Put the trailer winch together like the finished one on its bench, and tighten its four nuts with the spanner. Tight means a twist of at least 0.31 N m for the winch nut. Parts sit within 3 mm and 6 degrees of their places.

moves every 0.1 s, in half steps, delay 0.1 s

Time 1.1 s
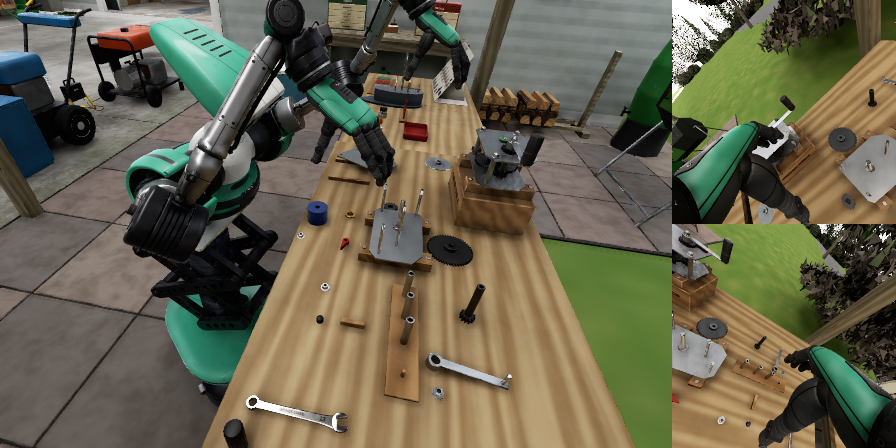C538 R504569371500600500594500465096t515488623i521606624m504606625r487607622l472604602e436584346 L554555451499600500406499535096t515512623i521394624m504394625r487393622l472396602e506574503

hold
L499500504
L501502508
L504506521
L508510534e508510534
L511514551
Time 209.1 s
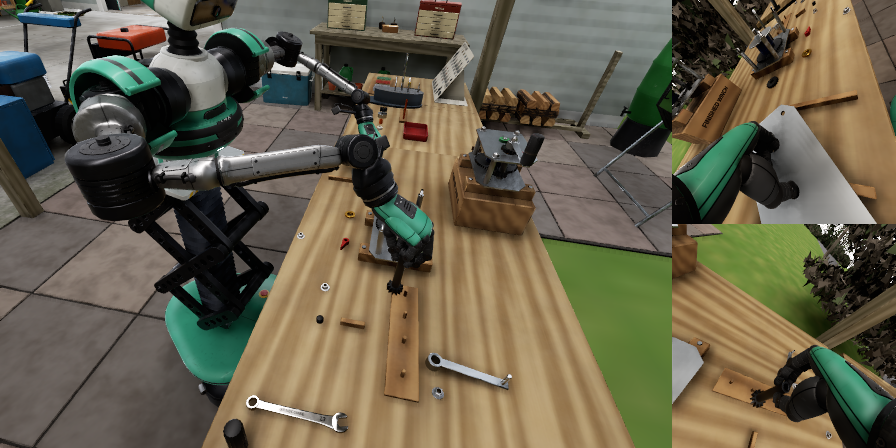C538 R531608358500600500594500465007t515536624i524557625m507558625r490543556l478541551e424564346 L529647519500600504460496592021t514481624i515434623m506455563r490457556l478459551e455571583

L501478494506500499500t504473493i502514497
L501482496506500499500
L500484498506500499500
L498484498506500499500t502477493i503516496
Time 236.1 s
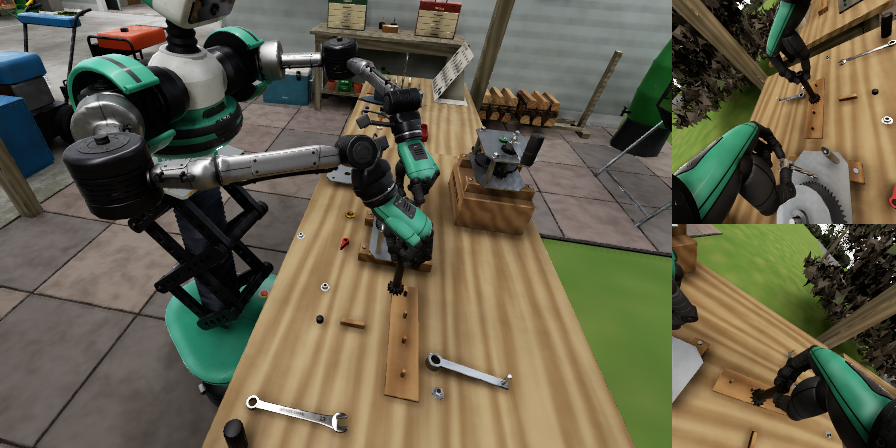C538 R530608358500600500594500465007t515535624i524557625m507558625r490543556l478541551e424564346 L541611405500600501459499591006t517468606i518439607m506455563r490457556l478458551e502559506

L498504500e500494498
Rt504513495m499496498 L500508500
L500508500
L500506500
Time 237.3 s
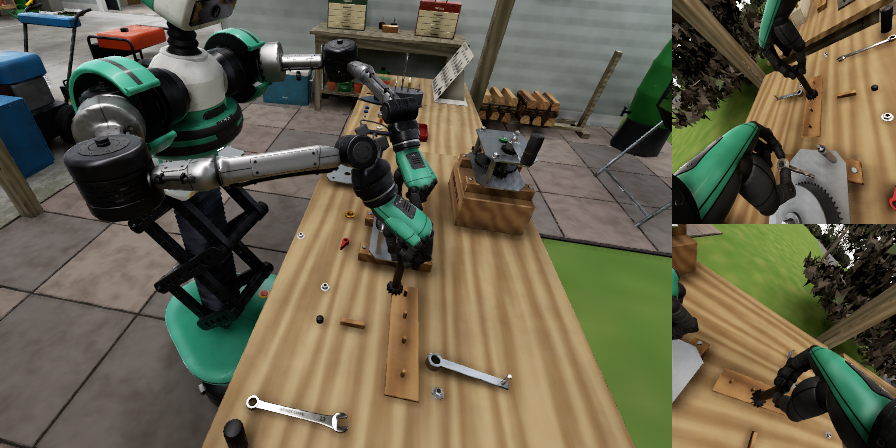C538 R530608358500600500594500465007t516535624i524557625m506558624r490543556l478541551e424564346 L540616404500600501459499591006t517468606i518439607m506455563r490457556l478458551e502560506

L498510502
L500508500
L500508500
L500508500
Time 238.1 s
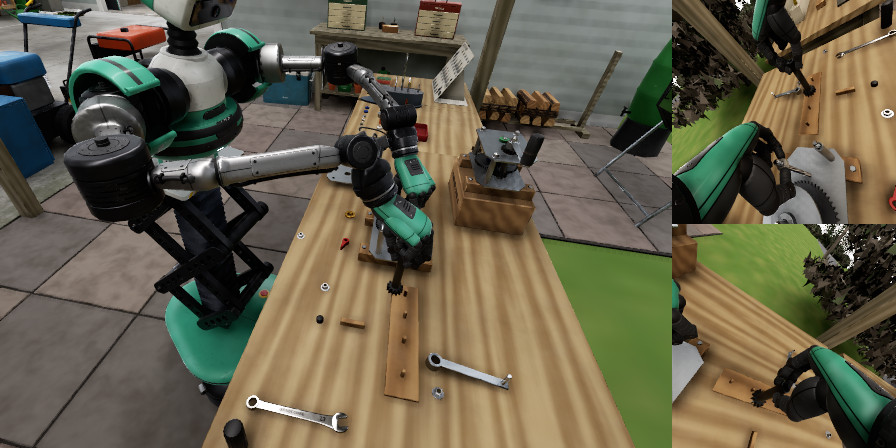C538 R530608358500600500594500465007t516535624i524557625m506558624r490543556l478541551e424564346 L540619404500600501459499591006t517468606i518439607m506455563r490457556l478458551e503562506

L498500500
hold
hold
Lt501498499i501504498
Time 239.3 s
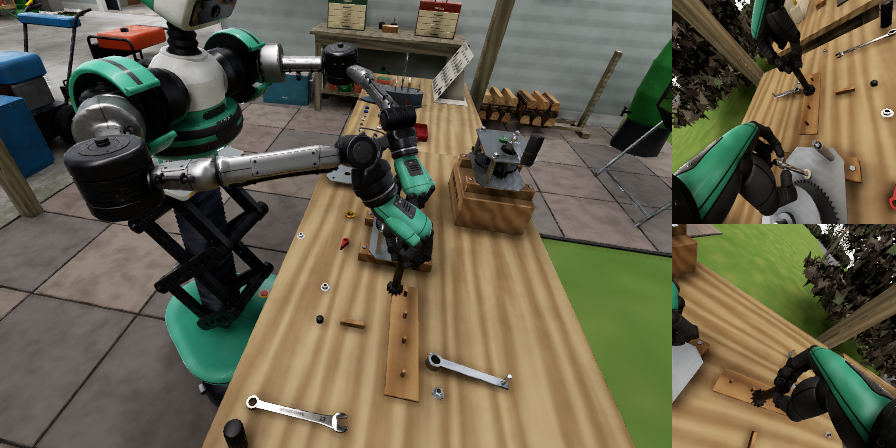C538 R530608358500600500594500465007t515535624i524557625m506558624r490543556l478541551e424564346 L540620404500600501459499591011t517472607i518435608m506455563r490458556l478458551e503562506

Lm500501507r500501504l501501504
Lt500501500i500499500m500500506r500501507l501501506
Lm500499506
Lt500501500i500499500r500501504l500501503
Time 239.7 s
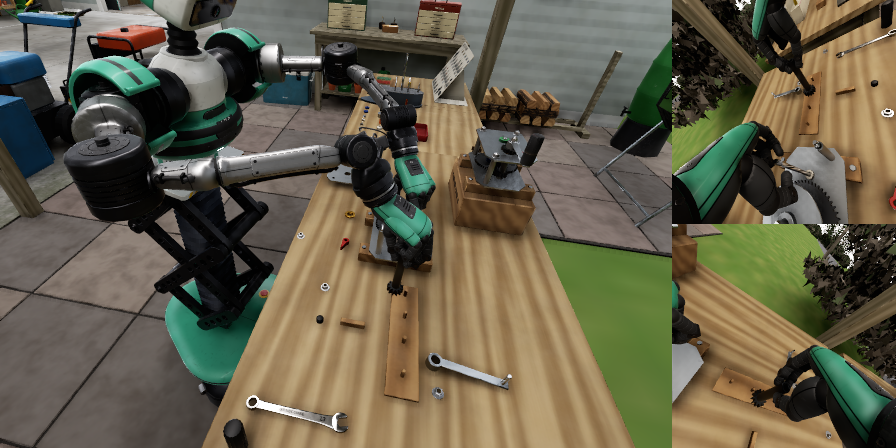C538 R530608358500600500594500465007t515535624i524557625m506558624r490543556l478541551e424564346 L540619405500600501459499591012t517473607i517434608m506457571r490459562l479460556e503562506

Lm500499503r500500502
Lt500501500i500499500m500500502r500500501l500500501
L498494500t500501500i500499500
L498490500
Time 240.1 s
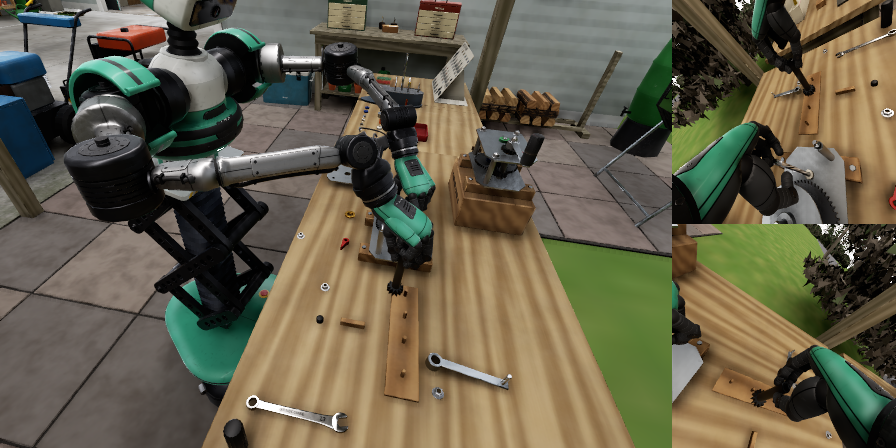C538 R530608358500600500594500465007t515535624i524557625m506558624r490543556l478541551e424564346 L540620404499600501459499591015t517474607i517432608m506456576r490460566l479461559e503562506

L498484500m499500500
L498478500m499500499
L500472502m500500498
L500470502
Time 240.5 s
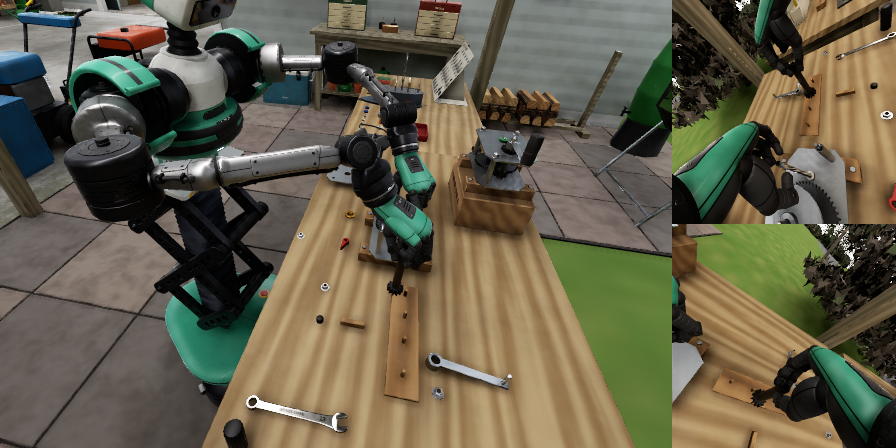C538 R530608358500600500594500465007t515535624i524557625m506558624r490543556l478541551e424564346 L540617404500600501459499591016t517474607i517432608m506456576r490460566l479461559e502561506

L500468500
L500468500e498482500
L500474500
L500482502
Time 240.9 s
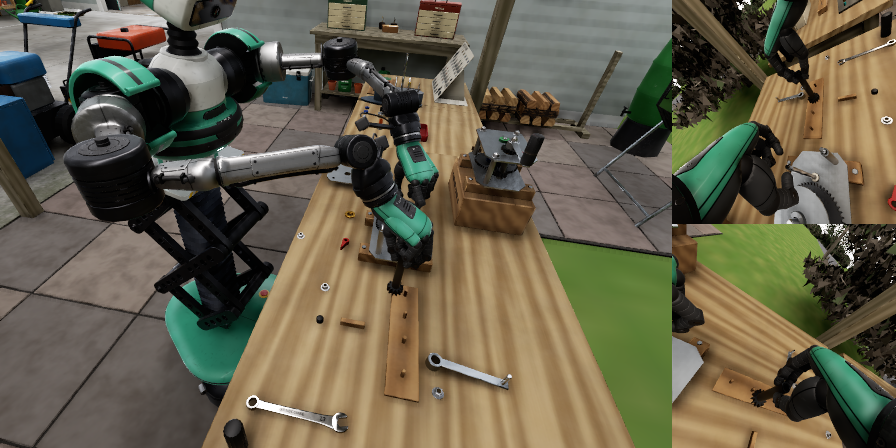C538 R530608358500600500594500465007t515535624i524557625m506558624r490543556l478541551e425565346 L540610404500600501459499591016t517475607i517432608m506456575r490460566l479461559e502558506

L500488500
hold
L498498500
hold
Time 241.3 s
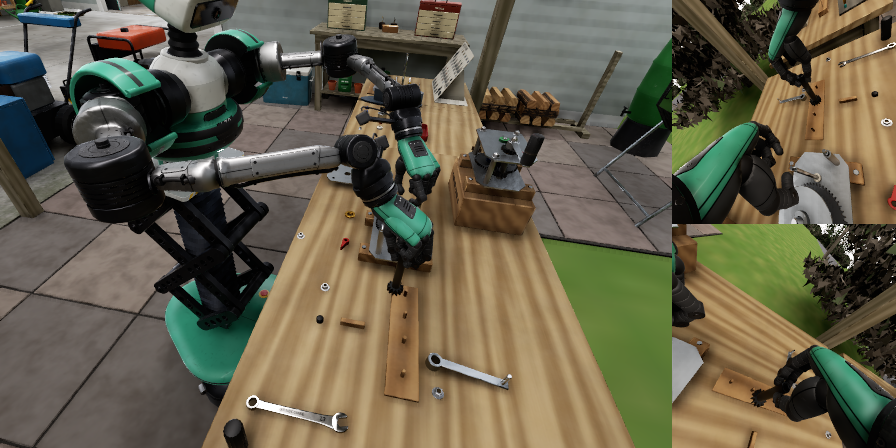C538 R530608358500600500594500465007t515535624i524557625m506558624r490543556l478541551e424565346 L540608404500600501459499591016t517475607i517432608m506456575r490460566l479461559e502557506

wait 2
L501500508
L499500514500498500500t500501500i500499500
L501500529498494502500
L501498541497492504500t499502500i499498500
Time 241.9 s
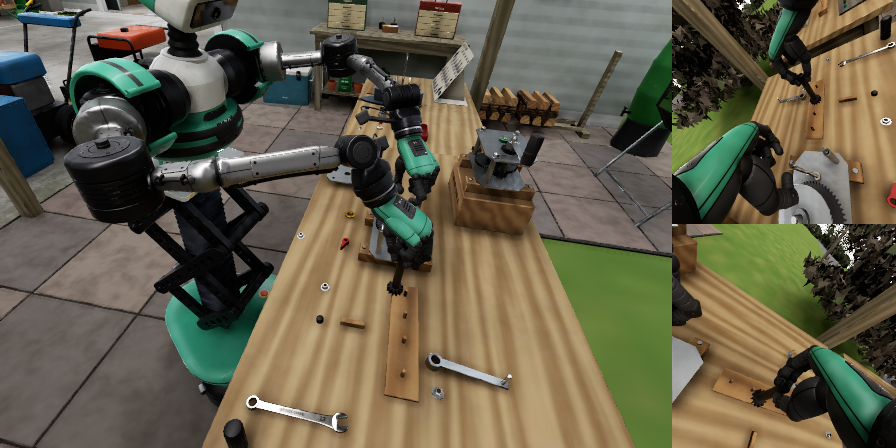C538 R530608358500600500594500465007t515535624i524557625m506558624r490543556l478541551e424565346 L540609406500600501458499591016t517475607i517432608m506456575r490460566l479461559e502557507

R500496502 L502498555497490506500t499502500i499498500
R500494502 L504496568497488506500t500502500i500498500e496492564
R499490504 L504498578497486506500t500503500i500497500
R499484506 L502496580497484508500
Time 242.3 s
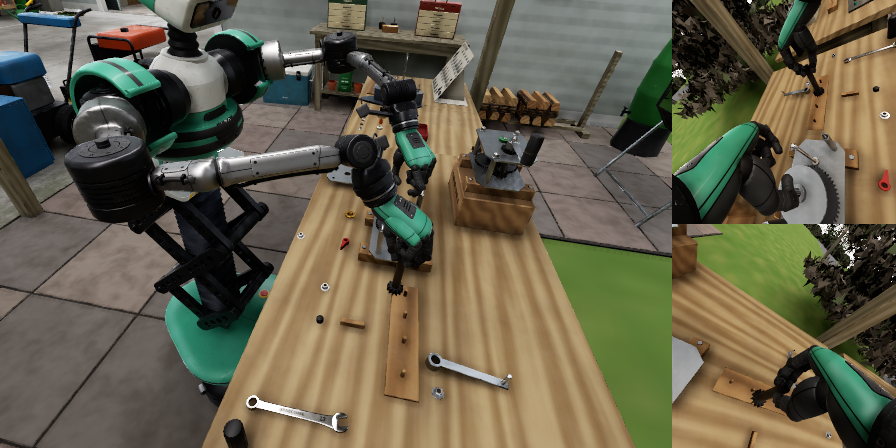C538 R531608358500600500594500465007t515535624i524557625m506558624r490543556l478541551e424563346 L541608418496600498451500587020t517477607i517429608m506456575r490460566l479461559e502556522

R498486510500498500500 L501504582497484508500t500503500i500497500
R502478509 L506496580497486508500
R504474511 L505496582497486508500t499503500i499497500e478500573
R502468513500498500500 L501496582497486508500
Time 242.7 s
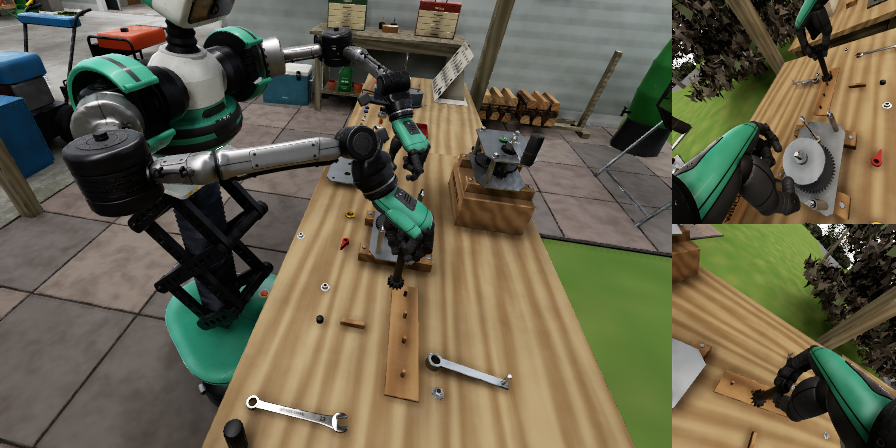C538 R531604359500600500594500466007t515535624i524557625m506558624r490543556l478541551e425562347 L541608434492600494442500581025t517481607i517425608m506456575r490460566l479461559e498557538

R501462516 L501496582497484508500t499503500i499497499
R499460516498496498500 L501498582497484508500
R501458516 L499500581495486507500t500503502i500497502
R501458516 L497504581493486507500
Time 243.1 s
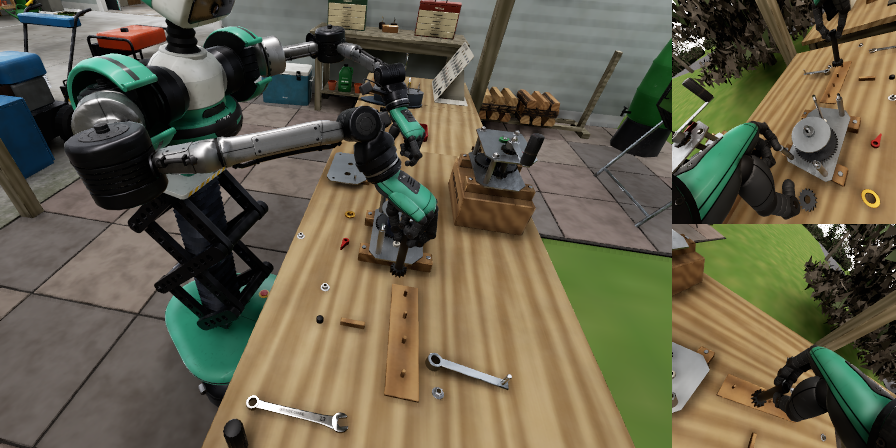C538 R531597362501600500595499468007t515535624i524557625m506558624r490543556l478541551e426559347 L542607451488599490433500574030t516484607i516422607m506456575r490460566l479461559e492559552

R504462521500498500500 L491508580493486507500t499503503i499498503
R504466525500496500500 L486514579491484506500t499503504i499498504
R505472529500496498500 L482518578491484506500
R504476533500496498500 L482520578488486508500t500502503i500498503
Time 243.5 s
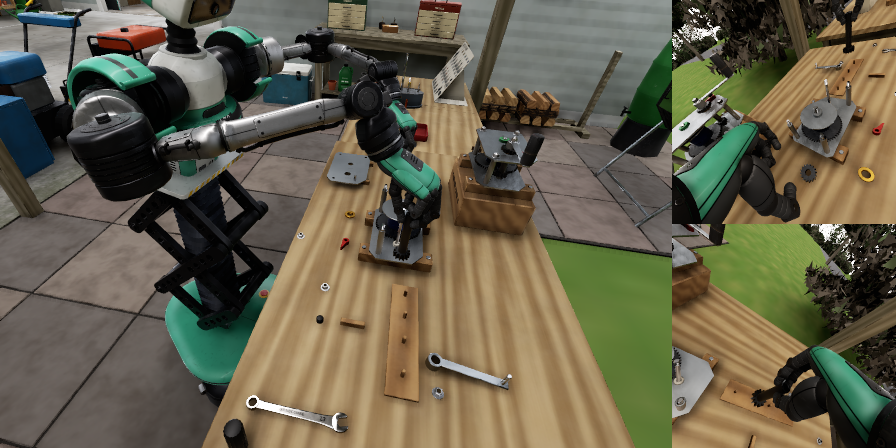C538 R532590367501600500595499470007t515535624i524557625m506558624r490543556l478541551e428557349 L540610467486597482425501566035t515488611i515419612m506456575r490460566l479461559e481563566

R505486538 L482520578488486508500
R507490540500496500500 L482520578488486508500t500502503i500498503
R509494542 L482520578489486506500
R508494544500496498500 L482520578488484508500t500502503i500498503
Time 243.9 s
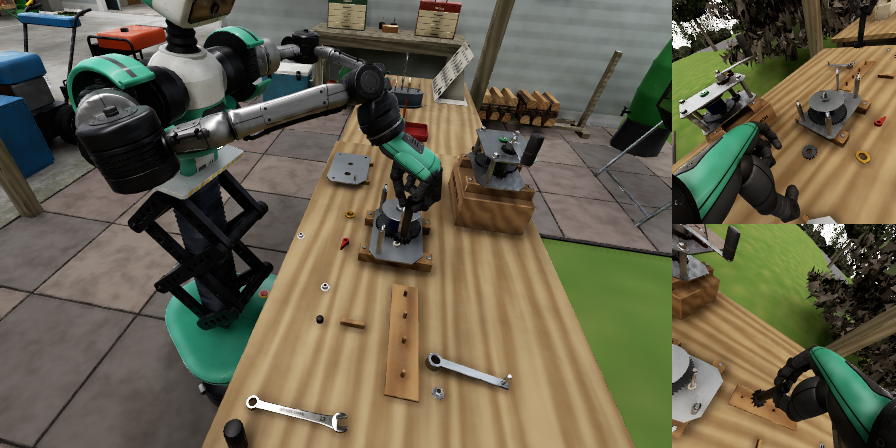C538 R533587375502600500596498472007t515535624i524557625m506558624r490543556l478541551e431556351 L536614483483595472419503558039t515490614i515416616m506456575r490460566l479461559e468567577

R508496544 L482520578488484508500e428522538
R508498544500496498500 L482520578488486508500t500502503i500498503
R508500544 L482522578489486506500t500502503e428524527
R510494545498496500500e517486517 L482518576489486506500i500498503
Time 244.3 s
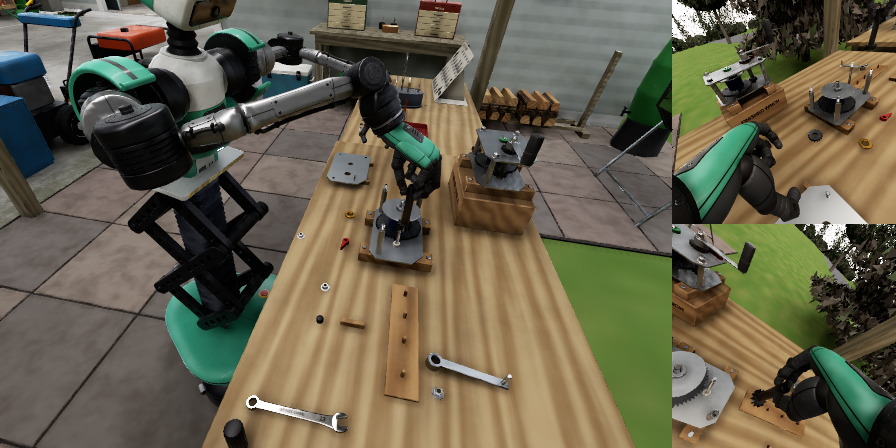C538 R535588382503600500597498474007t515535624i524557625m506558624r490543556l478541551e434556353 L532618496482591464413503550042t515492617i515414619m506456575r490460566l479461559e456571583

R508498544 L480522578488484508500t500501502e432518518
R506492544500496498500 L484518578488484508500t500501502i500498503
R504502543 L481524580488486508500t500502503
R509494540500498498500 L482518578489486506500t500502503i500499503e438518505
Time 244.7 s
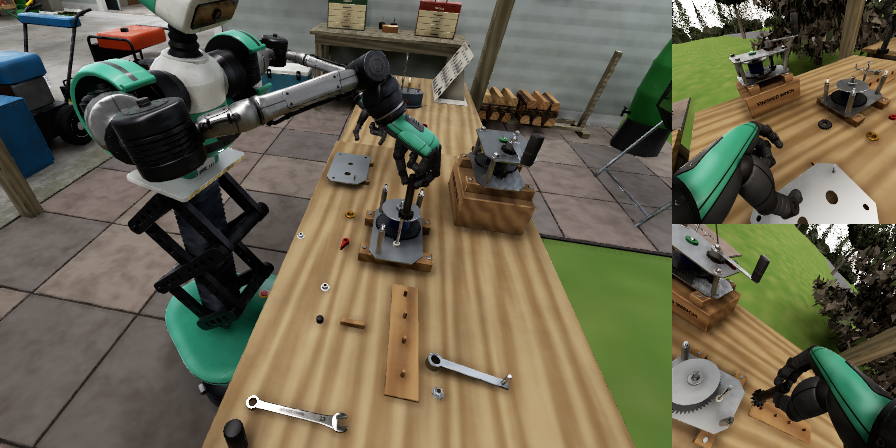C538 R537587393503600500597497477007t515535624i524557625m506558624r490543556l478541551e439555357 L528622514483587453408503538046t515494621i515411623m506456575r490460566l479461559e439574587

R507498538500498500500e515490519 L482520578489484506500t501502503i500499502
R506500534500498500500 L482522578488484508500t500502502i500498502e447522500
R505490529e510486514 L482516574489486506500t501502501
R502508523500498500500 L479526569489488506500t500502500
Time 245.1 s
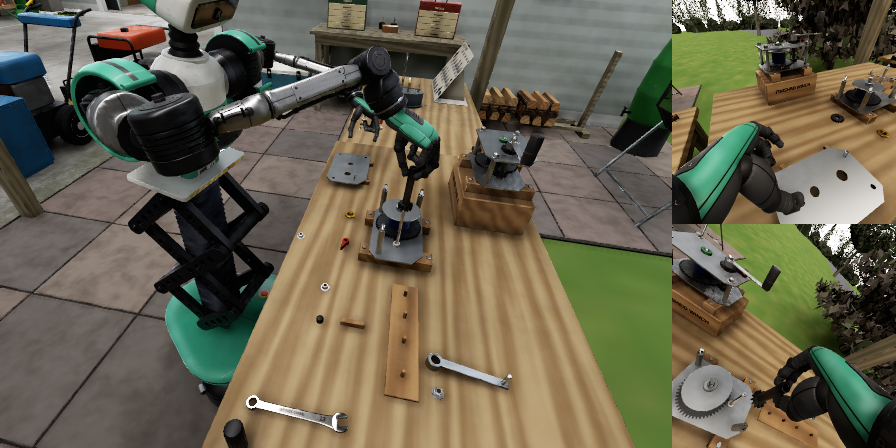C538 R538586400504600500597496478007t515535624i524557625m506558624r490543556l478541551e442554361 L525626530485581444404501528050t515497624i515408625m506456575r490460566l479461559e427578587

R505492519 L485512558491488504500t500501500
R503498515500498500500 L487512546493490505500
R500498510 L492508533495494503500
R501498506 L494506521
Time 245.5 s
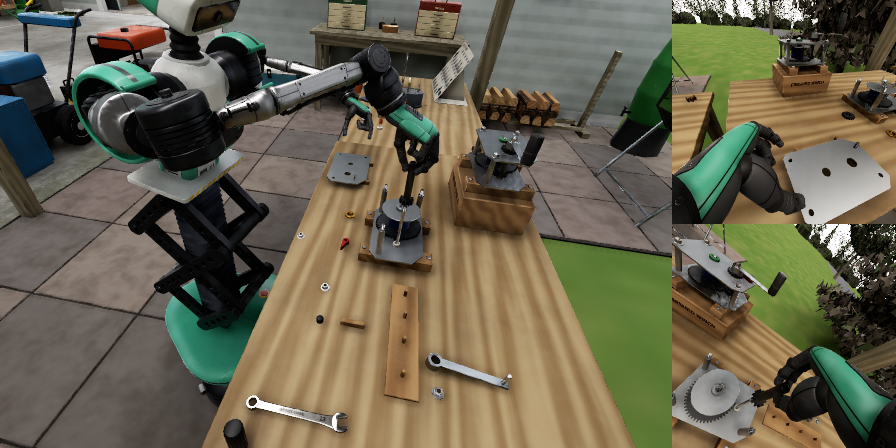C538 R539586404504600500598496479007t515535624i524557625m506558624r490543556l478541551e443553362 L522629541487577438402500520052t515499624i515408626m506456575r490460566l479461559e422581586

R499498504 L496504509500498502500
hold
L500498498500500500500
hold
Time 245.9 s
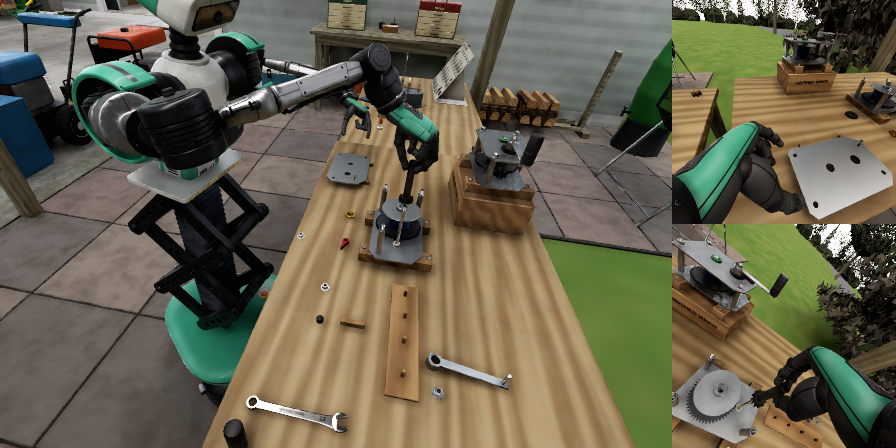C538 R539586405504600499598496479007t515535624i524557625m506558624r490543556l478541551e443553362 L521630543487577437402499519052t515499624i515408626m506456575r490460566l479461559e421581586

hold
hold
R502500500
R504502501500498502500
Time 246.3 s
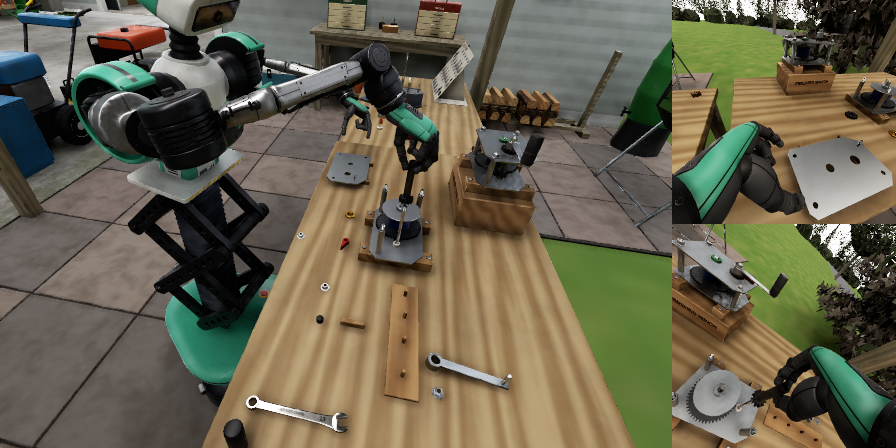C538 R539586405504600500598496479007t515535624i524557625m506558624r490543556l478541551e443553362 L521629542487577437402499519052t515499624i515408626m506456575r490460566l479461559e421581586

R504504501
R502504498500498502500
R502506498
R500508500
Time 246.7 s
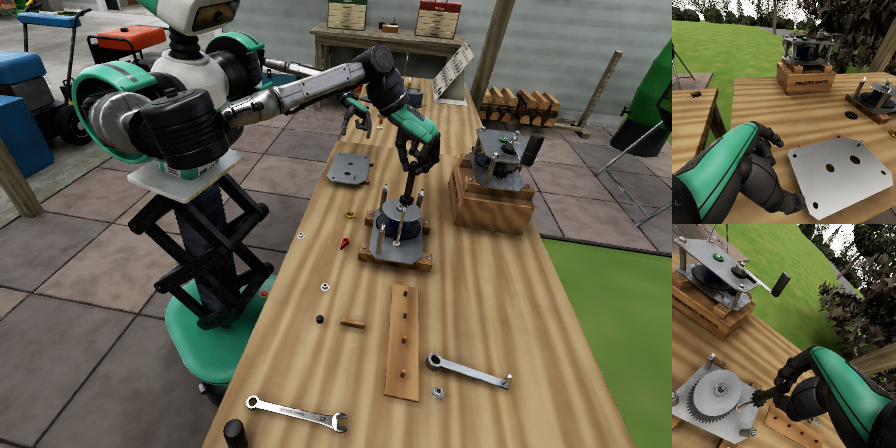C538 R540587405502600499598497480007t515535624i524557625m506558624r490543556l478541551e444554363 L521630542487577437402499519052t515499624i515408626m506456575r490460566l479461559e421581586

R500510500
R498510500
R498510500
R498510500
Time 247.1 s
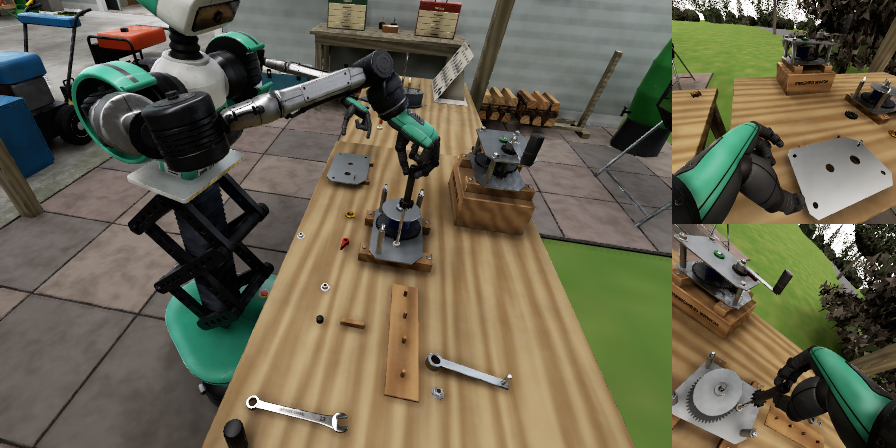C538 R540589405502600499598498481007t515535624i524557625m506558624r490543556l478541551e444554363 L521630542487577437402499519052t515499624i515408626m506456575r490460566l479461559e421581586

R500510500
R500510500
R500510500
R500510500
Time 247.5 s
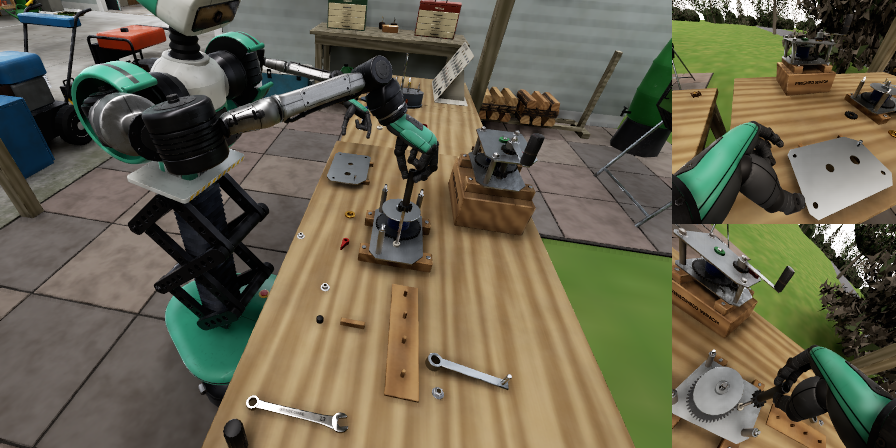C538 R540592405502600499598498480007t515535624i524557625m506558624r490543556l478541551e444556362 L521629542487577437402499519052t515499624i515408626m506456575r490460566l479461559e421581586

R500510500
R500510500
R498510500
R498510500
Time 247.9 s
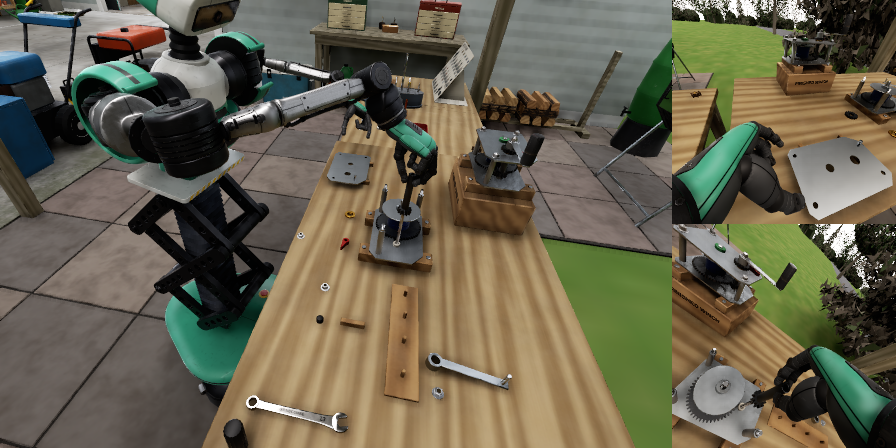C538 R540595404502600499598498480007t515535624i524557625m506558624r490543556l478541551e444557362 L521629542487577437402499519052t515499624i515408626m506456575r490460566l479461559e421581586

R500510500
R500510500
R500510502
R500510500
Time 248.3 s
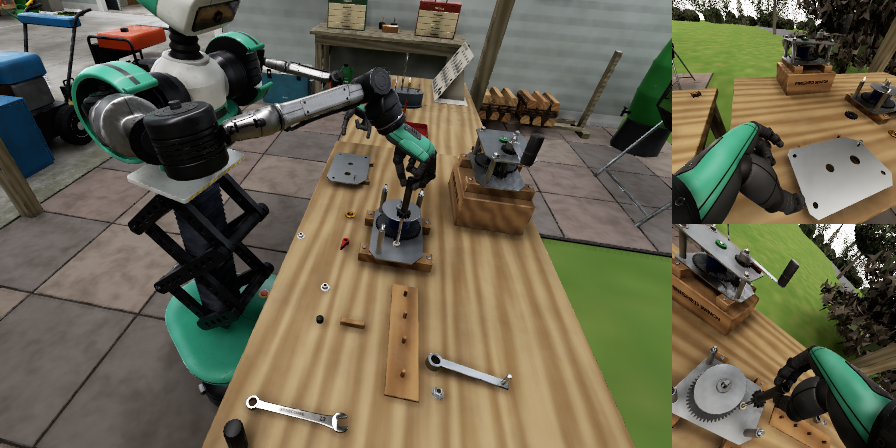C538 R540597404502600499598498481007t515535624i524557625m506558624r490543556l478541551e444557362 L521629542487577437402499519052t515499624i515408626m506456575r490460566l479461559e421581586

R500510500
R500508500
R498508500
R498510500
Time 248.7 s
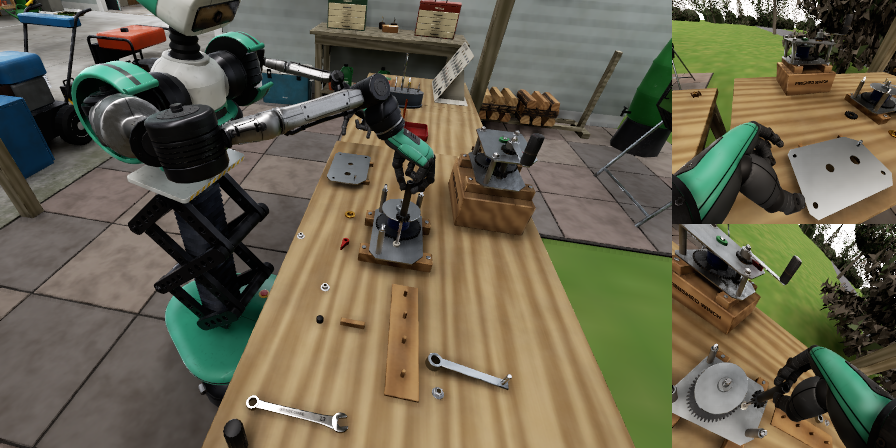C538 R540599405502600499598498480007t515535624i524557625m506558624r490543556l478541551e444558362 L521629542487577437402499519052t515499624i515408626m506456575r490460566l479461559e421581586

R500512500
R500510500
R500510500
R500510500
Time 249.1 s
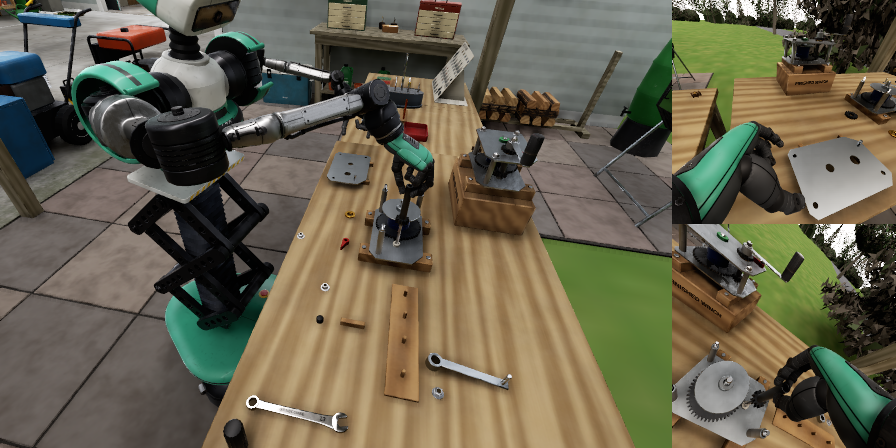C538 R540601405502600499598498480007t515535624i524557625m506558624r490543556l478541551e444559361 L521629542487577437402499519052t515499624i515408626m506456575r490460566l479461559e421581586

R500510500
R498510500
R498510500
R500510500
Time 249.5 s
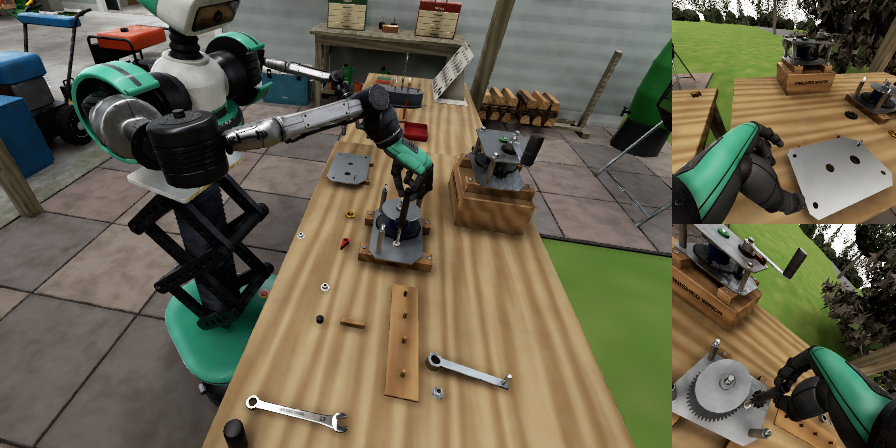C538 R540604405502600499598498481007t515535624i524557625m506558624r490543556l478541551e444560361 L521629542487577437402499519052t515499624i515408626m506456575r490460566l479461559e421581586

R500508500
R500510500
R500510500
R500510500
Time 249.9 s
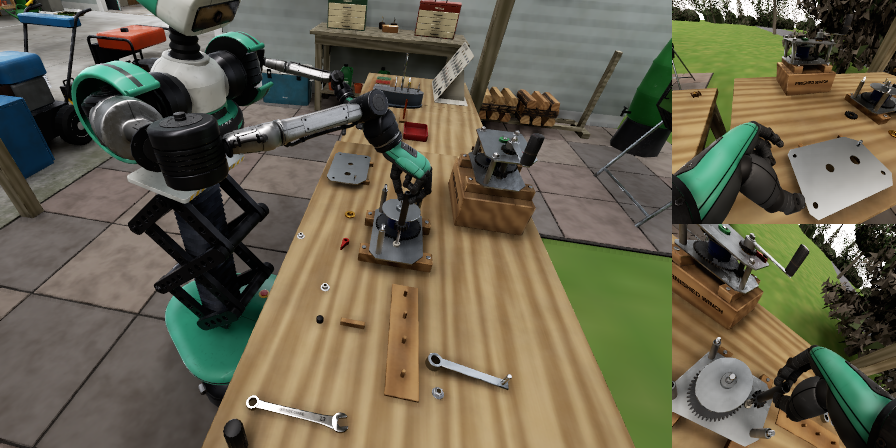C538 R540606405502600499598498480007t515535624i524557625m506558624r490543556l478541551e444562361 L521629542487577437402499519052t515499624i515408626m506456575r490460566l479461559e421581586

R500510500
R500510500
R500510500
R500510500
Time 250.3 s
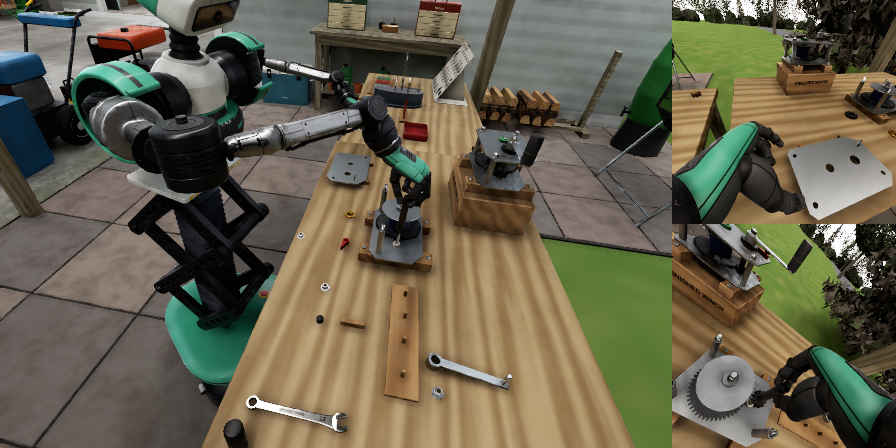C538 R540609405502600499598498480007t515535624i524557625m506558624r490543556l478541551e444562361 L521629542487577437402499519052t515499624i515408626m506456575r490460566l479461559e421581586

R500510500
R500510500
R500510500
R500510500
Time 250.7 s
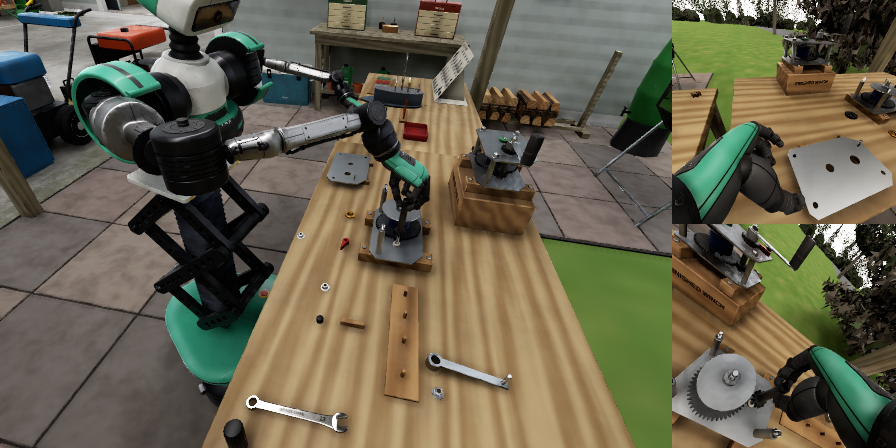C538 R540611405502600499598498481007t515535624i524557625m506558624r490543556l478541551e444563361 L521629542487577437402499519052t515499624i515408626m506456575r490460566l479461559e421581586

R498510500
R498512500
R500512500
R500510500
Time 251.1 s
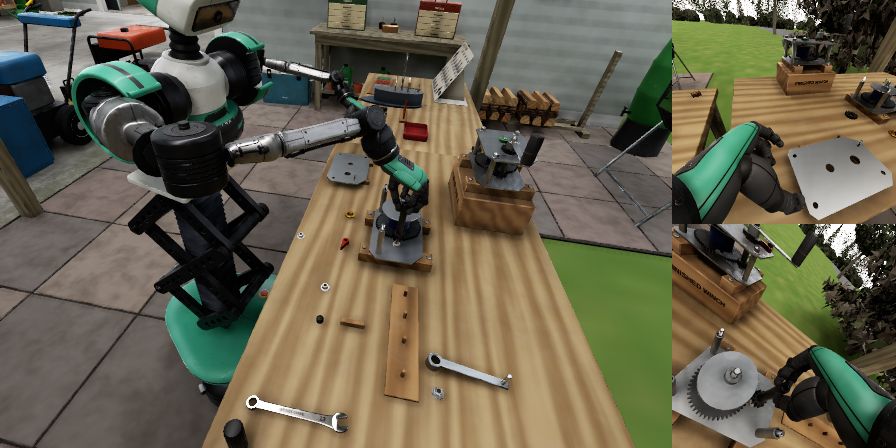C538 R540614405502600499598498480007t515535624i524557625m506558624r490543556l478541551e444565361 L521630542487577437402499519052t515499624i515408626m506456575r490460566l479461559e421581586

R500510500
R500510500
R500510500
R500508500
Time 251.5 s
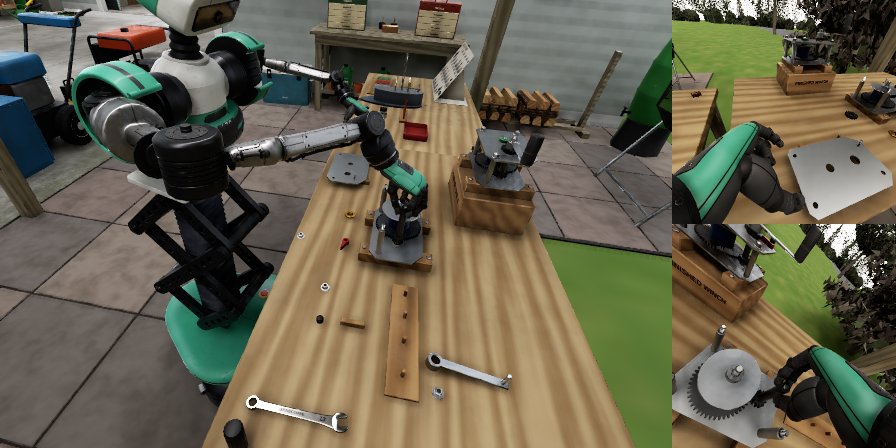C538 R540616405502600499598498480007t515535624i524557625m506558624r490543556l478541551e444565361 L521629542487577437402499519052t515499624i515408626m506456575r490460566l479461559e421581586

R500510500
R500510500
R500510500
R500506500
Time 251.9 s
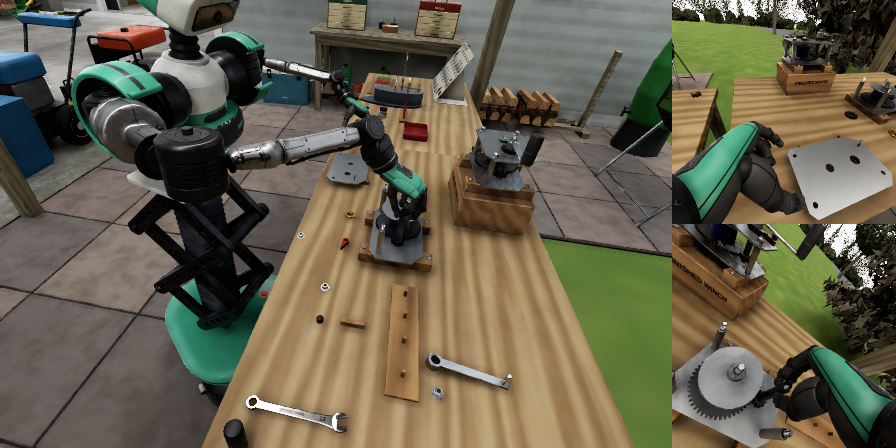C538 R540618405502600499598498481007t515535624i524557625m506558624r490543556l478541551e445566361 L521629542487577437402499519052t515499624i515408626m506456575r490460566l479461559e421581586

R500498500
hold
hold
hold
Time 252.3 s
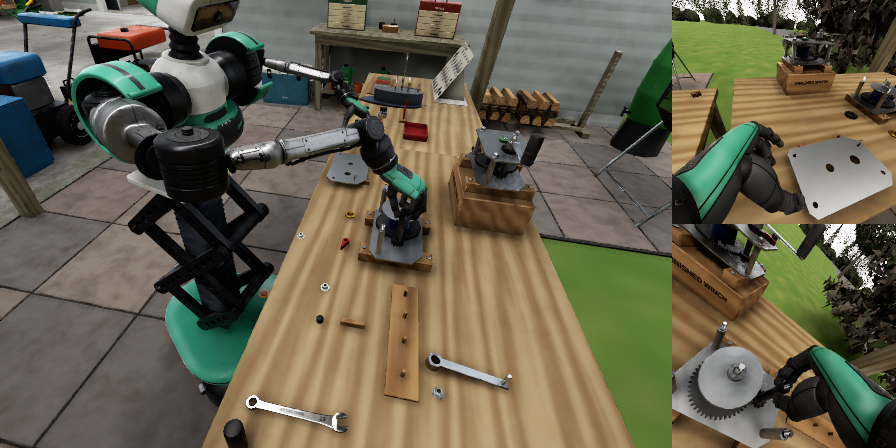C538 R540618405502600499598498480007t515535624i524557625m506558624r490543556l478541551e445566361 L521630542487577437402499519052t515499624i515408626m506456575r490460566l479461559e421581586

hold
Rt501514496i498491497
R500500500t501512497i498493498m500497499
Rt501505499i499497499m500499500
Rt501500500i500500499m500500499
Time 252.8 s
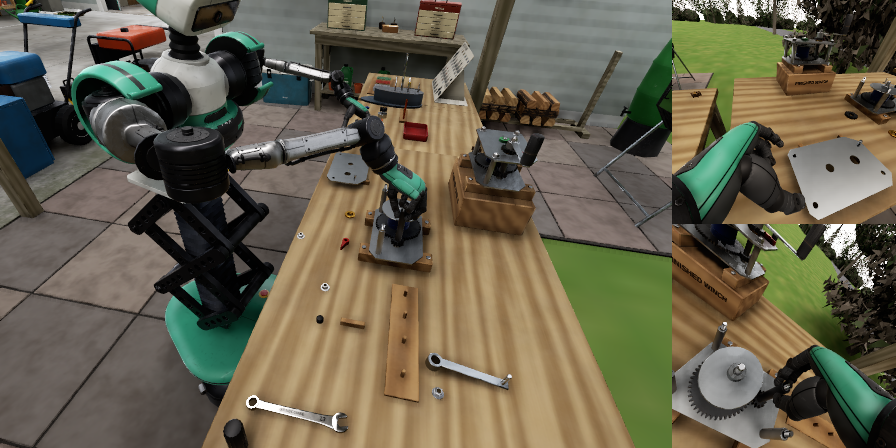C538 R540618405502600499598498480007t515535624i524557625m506558625r490543556l478541551e445566361 L521629542487577437402499519052t515499624i515408626m506456575r490460566l479461559e421581586

Rt501499500i500501500m500501500
Rt500498500i500502500m500502500
Rt500498499i500502500m500503500
Rt500496500i500505500m500505500r500500501
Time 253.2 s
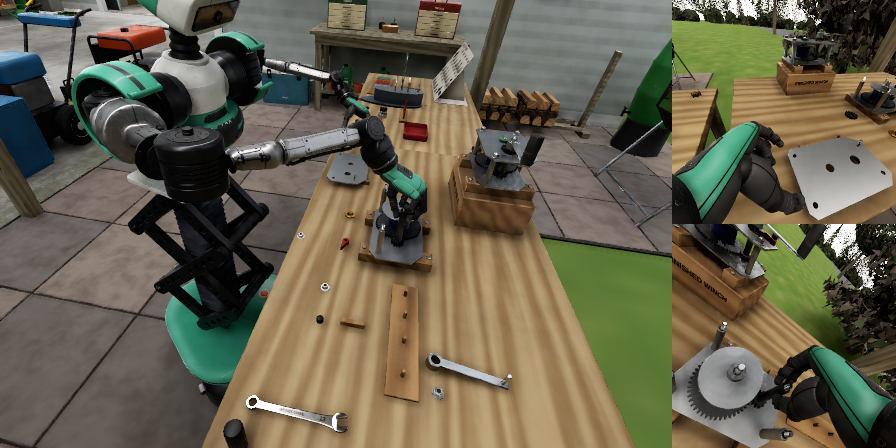C538 R540618405502600499598498480012t515533625i524559625m506560625r490543556l478541551e445566361 L521629542487577437402499519052t515499624i515408626m506456575r490460566l479461559e421581586

Rt500495500i500506500m500505500r500499502l500499504
Ri500505500r500498506l500499503
Rr500499504l500498506
Rt500499500i500502500m500501501r500497504
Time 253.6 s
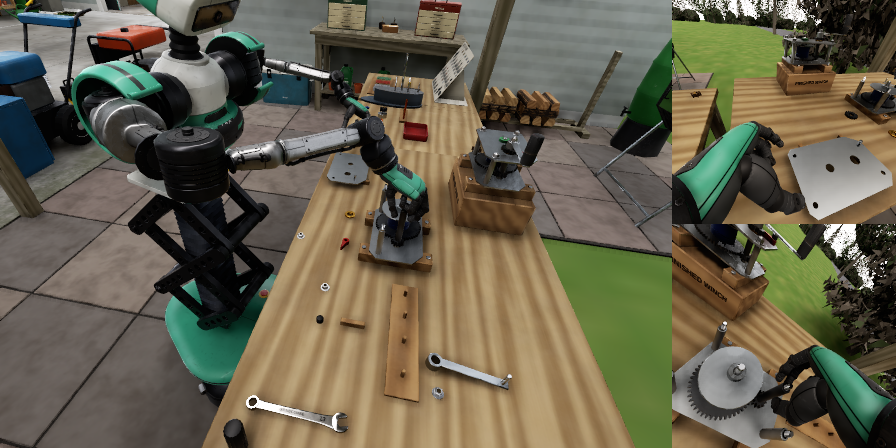C538 R540618405502600499598498480022t515528624i524565625m506565625r490541560l478540554e445566361 L521629542487577437402499519052t515499624i515408626m506456575r490460566l479461559e421581586

Rt500496500i500504500m500504501r500498504l501499504
hold
hold
Rr500501501
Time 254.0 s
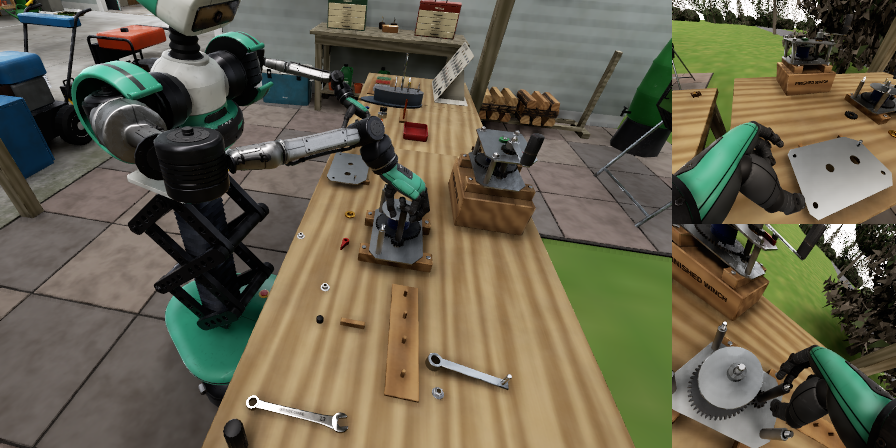C538 R540618405502600499598498480030t515524624i524569625m506569626r490539564l479539559e445566361 L521629542487577437402499519052t515499624i515408626m506456575r490460566l479461559e421581586

Rr500501501
Rt500499500i500501500m500501500r500501501
R498496500t500498500i500502500m500502499
R498490500r500500501
R498482500m500501500
R500476500
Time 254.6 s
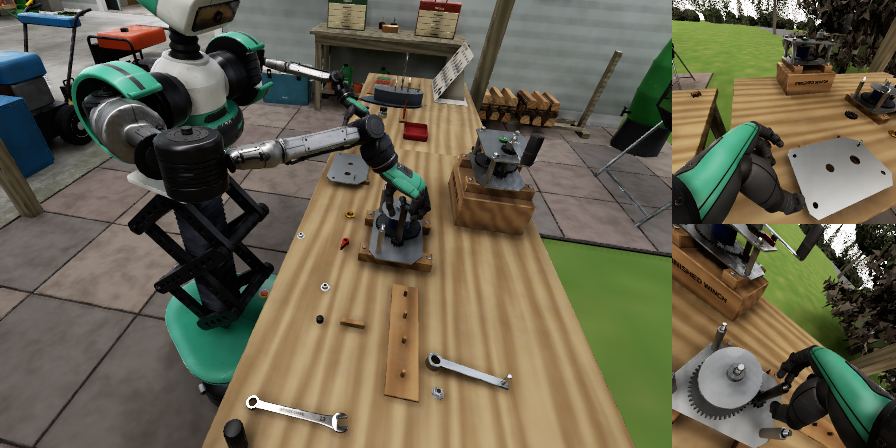C538 R540617405502600499598498480033t515523624i524571625m506571625r490540566l479539559e444566361 L521629542487577437402499519052t515499624i515408626m506456575r490460566l479461559e421581586

R500468500
R500464500
R498464500
R500466500
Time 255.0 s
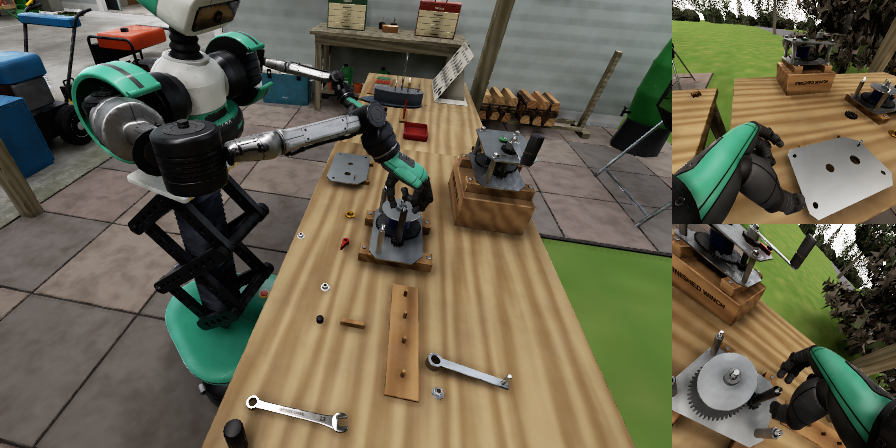C538 R540610405502600499598498480034t515522624i524571625m506571625r490540566l479539559e444563361 L521629542487577437402499519052t515499624i515408626m506456575r490460566l479461559e421581586

R500476500
R500488500
hold
hold
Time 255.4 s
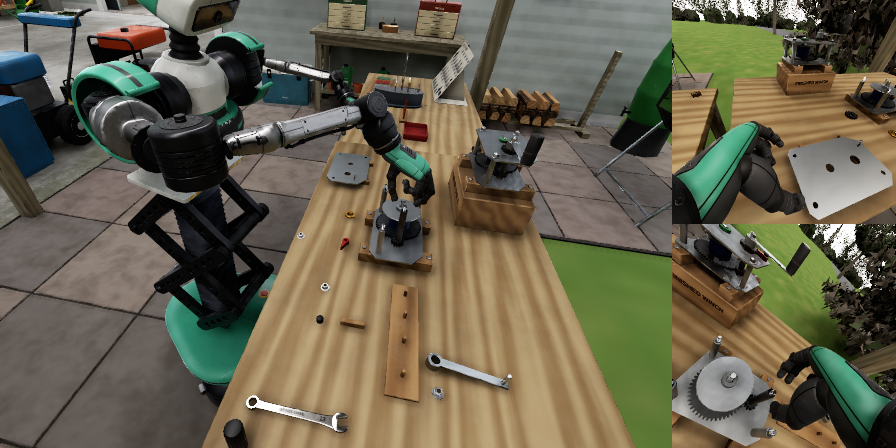C538 R540607405502600499598498480034t515522624i524571625m506571625r490540566l479539559e444562361 L521629542487577437402499519052t515499624i515408626m506456575r490460566l479461559e421581586

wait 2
R495500505502500500500t500499500i500501500m500501500
R490498512506500501500t500497500i500503500m500503500
R480496523510500500500
R472496531513500498500
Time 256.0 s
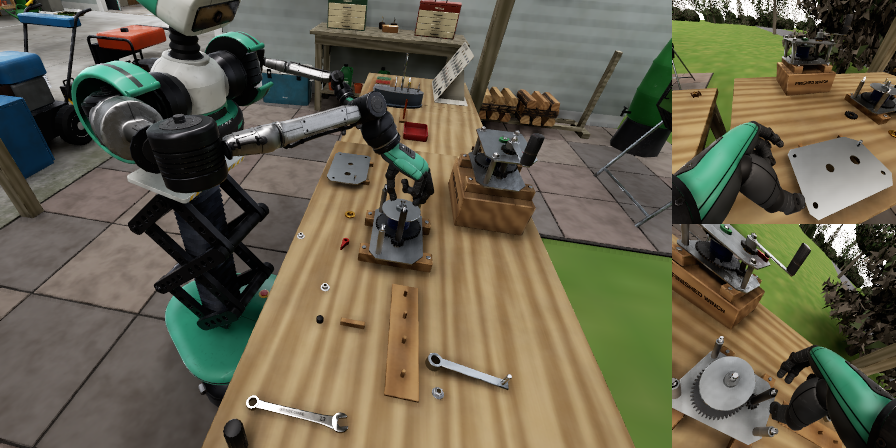C538 R539607406502600501598498480036t515521624i524573625m506572625r490540566l479539559e444562361 L521630542487577437402499519052t515499624i515408626m506456575r490460566l479461559e421581586

R459494545519498497500t500496500i500504500m500504500
R451492554523498498500t501497500i500502500m500502500
R446494563525498498500t501493500i500506500m500506500
R447498568525498498500t500498500i500502500m500502500
